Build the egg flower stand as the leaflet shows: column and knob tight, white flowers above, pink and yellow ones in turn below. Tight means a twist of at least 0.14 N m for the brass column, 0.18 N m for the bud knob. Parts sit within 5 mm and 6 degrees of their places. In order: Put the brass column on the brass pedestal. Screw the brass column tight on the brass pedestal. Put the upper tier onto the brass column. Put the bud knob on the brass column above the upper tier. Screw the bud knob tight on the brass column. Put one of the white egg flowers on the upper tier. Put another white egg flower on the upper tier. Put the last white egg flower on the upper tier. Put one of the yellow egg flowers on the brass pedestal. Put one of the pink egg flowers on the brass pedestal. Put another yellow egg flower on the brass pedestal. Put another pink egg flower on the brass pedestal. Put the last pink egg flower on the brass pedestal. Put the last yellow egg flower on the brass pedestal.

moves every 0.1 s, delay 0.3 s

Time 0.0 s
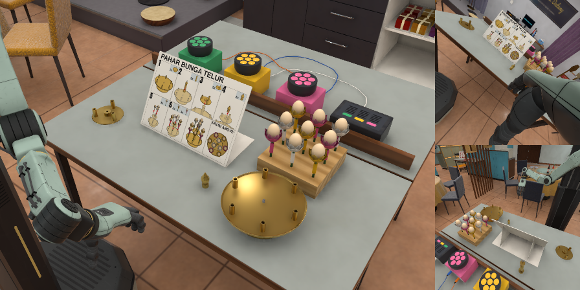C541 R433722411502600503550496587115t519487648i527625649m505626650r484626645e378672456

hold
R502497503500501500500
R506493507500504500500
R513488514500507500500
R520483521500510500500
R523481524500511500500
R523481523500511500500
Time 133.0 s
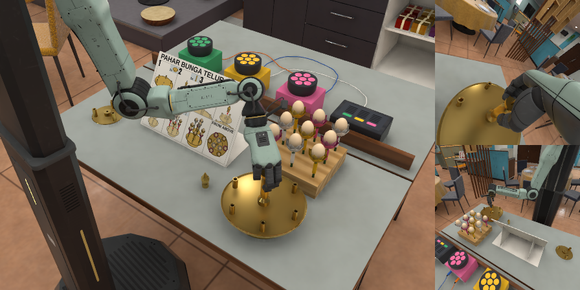C541 R535723469501600496525496403040t520526648i531585649m508585650r487549574e439679504

hold
hold
hold
hold
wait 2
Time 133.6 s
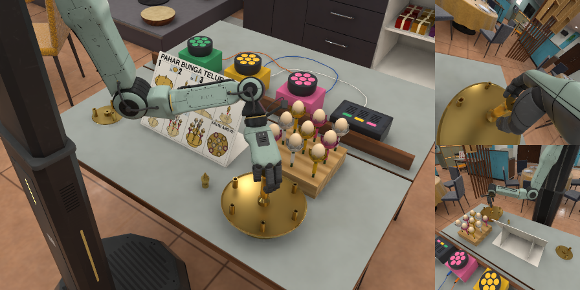C541 R535723469501600496525496403051t519521649i531591650m508591650r487549580e439679504

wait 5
R500489501500497500500t500497500i500503500m500503500
R500476501500494500500t500494500i500507500m500507500
R500462502500491500500t500490500i500510500m500510500
R499454503500487500500t500489500i500511500m500511500
R497461504500484500500t500488500i500511500m500511500
R496473505500482501500t500489500i500511500m500511500
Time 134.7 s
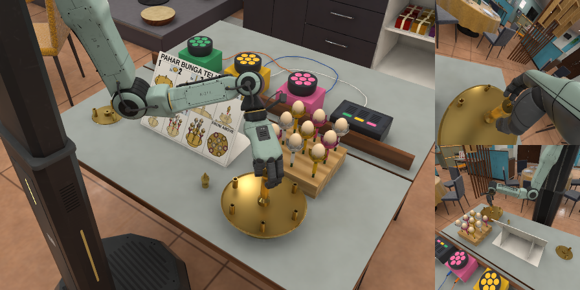C541 R535716470501600496531496405059t519517649i531595650m508595650r487549580e438680504

R495481510500481501500t500491500i500509500m500509500
R494484516500481500500
R492487524501481500500
R489488530501482500500
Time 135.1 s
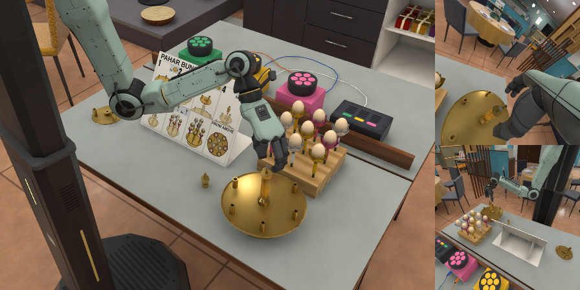C541 R534701472502600496553496416086t519504649i531609650m508609650r487549580e437680504

R487490535500482500500
R486493538500481500500
R485494540501481501500
R483494541501482501500
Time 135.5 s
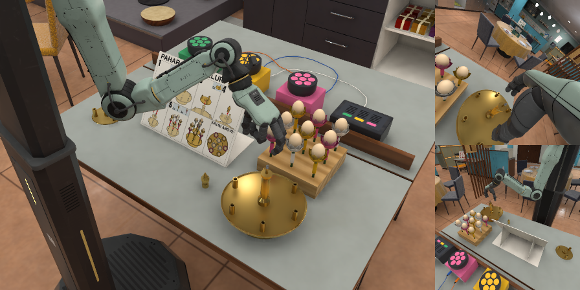C541 R529695483503600497575495434094t519500649i531613650m508613650r487549580e430681505

R483495542501482500500
R483496542501481500500
R482497540501481501500
R481498538501481501500
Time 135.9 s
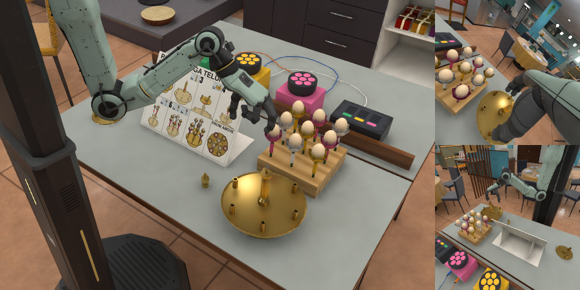C541 R522692500504600497590495458094t519500649i531613650m508613650r487549580e422683507

R480499539501481501500
R479499542501482501500
R478498545501482500500
R475497546502482500500
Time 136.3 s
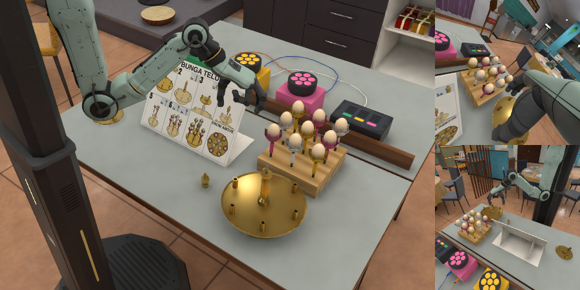C541 R514691518504600498599495486094t519500649i531613650m508613650r487549580e415683507

R473498546502483501500
R472499546501484501500
R471498544501484501500
R470497543501483501500
